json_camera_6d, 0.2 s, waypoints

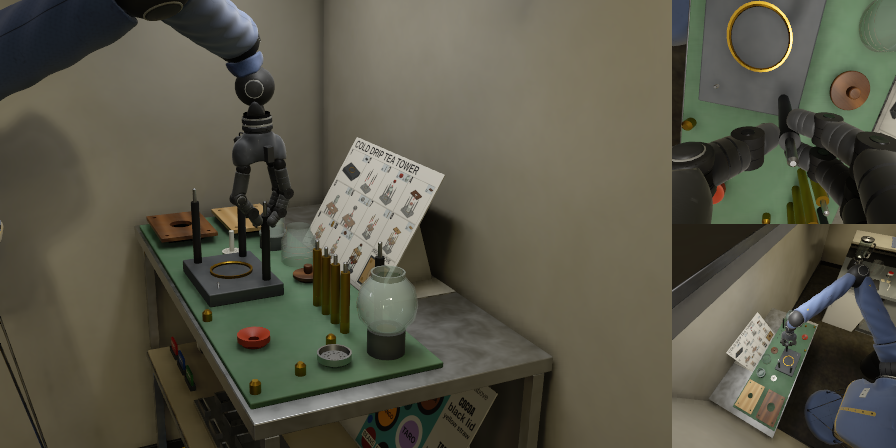R -149 -16 1555, 3 95 32, 83 -20 52, 3, tips 0 -14 176, 15 12 178, -15 12 178. Base. Camera 643, 1 -95 -31
{"arm": {"position": [-0.149, -0.016, 1.555], "rotation": [-0.555, -0.253, 0.792, 0.831, -0.202, 0.518], "gripper": 0.003, "thumb": [0.000, -0.014, 0.176], "index": [0.015, 0.012, 0.178], "middle": [-0.015, 0.012, 0.178]}, "base": [0.000, 0.000, 0.000]}

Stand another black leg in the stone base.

{"arm": {"position": [-0.148, -0.017, 1.555], "rotation": [-0.556, -0.252, 0.792, 0.831, -0.202, 0.519], "gripper": 0.023, "thumb": [0.000, -0.025, 0.177], "index": [0.015, 0.023, 0.179], "middle": [-0.015, 0.023, 0.178]}, "base": [0.000, 0.000, 0.000]}
